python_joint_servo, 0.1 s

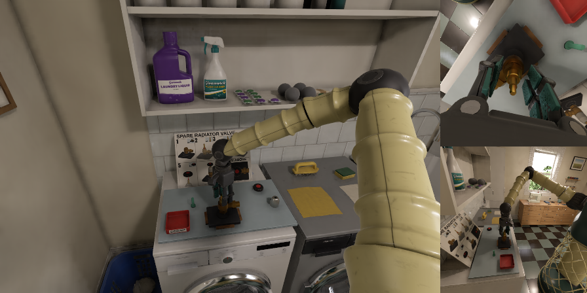R joints 130 51 25 106 109 56 -59, 702 -415 136, 0 -1 -100, 100 7 0, 48. Torso joints 735. Camera 128 -49 761, 75 -46 -49, -52 -85 0
arm.servo_j([2.277, 0.884, 0.443, 1.844, 1.896, 0.972, -1.029])
arm.gripper.move(0.048)
torso.move(0.735)

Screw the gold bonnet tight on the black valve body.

arm.servo_j([2.262, 0.904, 0.473, 1.845, 1.875, 0.993, -1.278])
arm.gripper.move(0.008)
